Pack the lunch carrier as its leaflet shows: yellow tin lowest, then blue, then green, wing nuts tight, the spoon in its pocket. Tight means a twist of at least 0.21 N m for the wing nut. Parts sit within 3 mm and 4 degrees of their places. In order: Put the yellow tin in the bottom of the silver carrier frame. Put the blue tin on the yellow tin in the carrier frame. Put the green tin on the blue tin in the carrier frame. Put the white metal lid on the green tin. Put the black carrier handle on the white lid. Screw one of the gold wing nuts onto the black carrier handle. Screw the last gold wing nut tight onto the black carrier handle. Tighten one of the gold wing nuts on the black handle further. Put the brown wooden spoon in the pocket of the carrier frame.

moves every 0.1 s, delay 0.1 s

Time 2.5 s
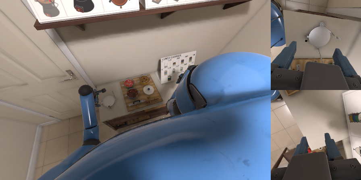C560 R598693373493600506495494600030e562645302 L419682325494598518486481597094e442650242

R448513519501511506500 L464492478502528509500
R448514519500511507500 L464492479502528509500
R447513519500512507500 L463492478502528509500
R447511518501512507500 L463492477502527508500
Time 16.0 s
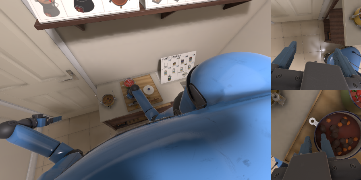C560 R485723355475596515552500586026e538653277 L357668287499590543600500502094e422649229

R500501500
R500500500500500500474
hold
hold
hold
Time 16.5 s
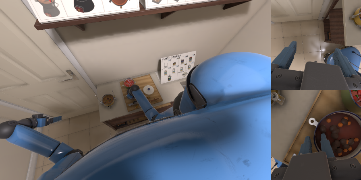C560 R485723355475596515552500586012e538653277 L357668287499590543600500502094e422649229

R501500500
hold
hold
R500500500500500500500
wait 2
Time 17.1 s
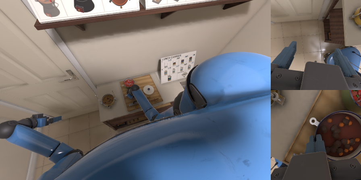C560 R485723355475596515552500586005e537653277 L357668287499590543600500502094e422649229

R500494500
R500487499
R496476498
R491465494
R484460488
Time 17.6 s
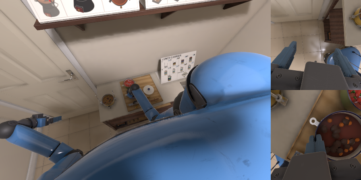C560 R484716354475596514552501585005e538653275 L357668287499590543600500502094e422649229

R478459483
R475459481
R473458480
R473458481
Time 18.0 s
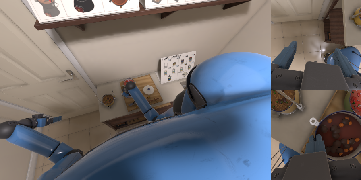C560 R474698346475596515552500585005e537653275 L357668287499590543600500502094e422649229

R474458481
R474459480
R472460480
R467464481
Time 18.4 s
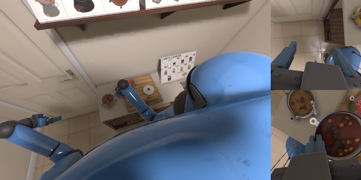C560 R463681338475596515552500585005e531652278 L357668287499590543600500502094e422649229

R461472481
R455484484
R451493489
R451499498
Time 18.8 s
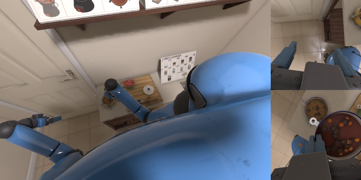C560 R445672330475596515552500585005e519649283 L357668287499590543600500502094e422649229

R453502507
R460503512
R469502514
R480500511
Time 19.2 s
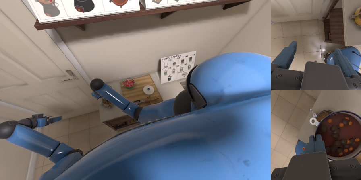C560 R426674333475596514552501586005e506644289 L357668287499590543600500502094e423649229

R489499506
R496498503
hold
R501498500
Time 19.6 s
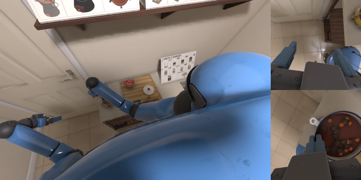C560 R421674336475596515552501586005e503642290 L357668287499590543600500502094e422649229

hold
R501500500
R501504499502500499500
R501509499
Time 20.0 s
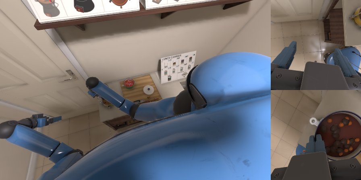C560 R422675336475596515552500586005e504642290 L357668287499590543600500502094e422649229

R501511498
R501512498
R501511499
R501510500
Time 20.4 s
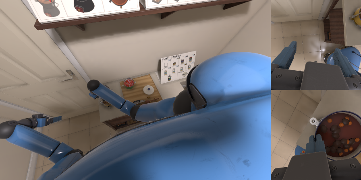C560 R422681335475596515552500586005e505643289 L357668287499590543600500502094e422649229

R501509500
R501511500
R501518500
R500526500
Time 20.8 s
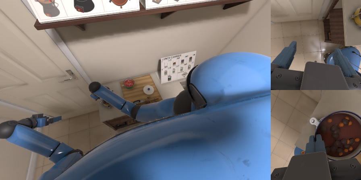C560 R422688335475596515552500586005e506644289 L357668287499590543600500502094e422649229

R501533499
R501535499
R501533500
R501529500
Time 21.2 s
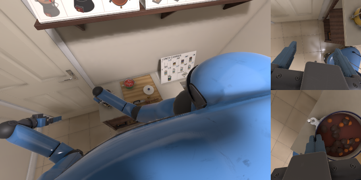C560 R422703335475596515552500586005e507644288 L357668287499590543600500502094e422649229

R501521500502501499500
R501512500
R501507500
R501507500500500500515
